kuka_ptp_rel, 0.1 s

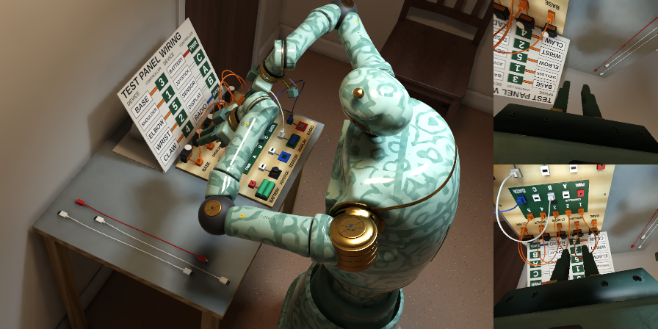R joints 118 63 -94 136 110 -102 106, 459 -242 252, 41 0 -91, 1 100 1, 23. L joints 88 1 -72 106 91 -145 140, 528 -52 257, 69 0 -73, 2 100 2, 23. Torso joints 228. Base. Camera 221 998 1433, 11 -64 -76, -96 -27 9

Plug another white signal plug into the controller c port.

R: PTP_REL {A1 0.09, A2 -0.02, A3 0.00, A4 0.12, A5 0.08, A6 -0.08, A7 0.17}
L: PTP_REL {A1 0.08, A2 0.07, A3 -0.05, A4 0.18, A5 0.19, A6 -0.12, A7 0.24}
SET_base({forward 9.4, left 13.9, turn_left 0.73})
